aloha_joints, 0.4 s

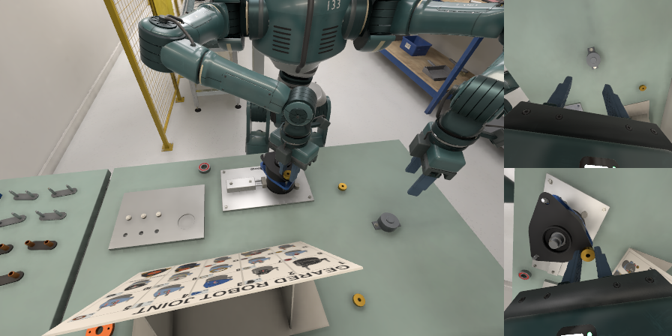R joints 98 20 -108 99 -85 74 -60, 432 -41 129, 1 0 -100, 68 73 0, 24. L joints 105 45 -109 95 -80 82 -60, 490 234 187, -1 1 -100, 95 -30 -1, 58. Torso joints 457. Base. Camera 825 -118 605, -65 -3 -76, -4 100 -1
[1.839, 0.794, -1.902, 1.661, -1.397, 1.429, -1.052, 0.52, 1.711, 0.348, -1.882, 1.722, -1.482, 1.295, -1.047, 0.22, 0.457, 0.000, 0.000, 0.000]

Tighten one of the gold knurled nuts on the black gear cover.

[1.840, 0.794, -1.902, 1.662, -1.397, 1.430, -1.052, 0.52, 1.737, 0.344, -1.913, 1.727, -1.463, 1.264, -0.143, 0.14, 0.456, 0.000, 0.000, 0.000]
